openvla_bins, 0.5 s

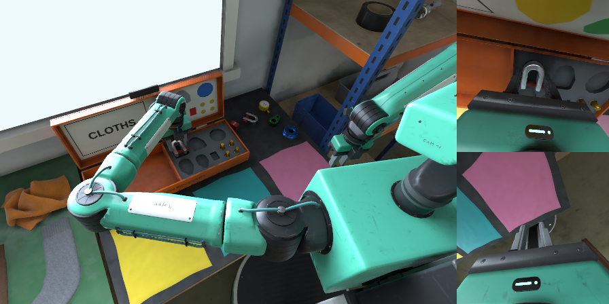R 363 34 845, -6 60 80, 98 -11 16, 27. L -194 -26 970, -6 60 80, 87 -36 34, 46. Base. Camera 842, 6 -60 -80

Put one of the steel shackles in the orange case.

128 128 128 128 128 128 63 127 130 132 128 128 128 90 128 128 128
